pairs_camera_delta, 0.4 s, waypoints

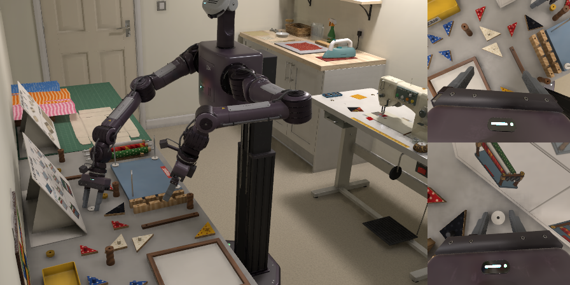R -482 250 1831, -18 98 -2, -93 -17 34, 45. L -145 154 1570, -43 80 41, 13 -40 91, 110. Base. Camera 997, 1 -91 -41

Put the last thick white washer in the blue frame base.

R: position x=+1 y=+0 z=+0 rotation rx=+0.1 ry=+0.0 rz=-0.1 grip=-45 | L: position x=+0 y=+0 z=+0 | base forward=+0 left=+0 turn_left=+0.0
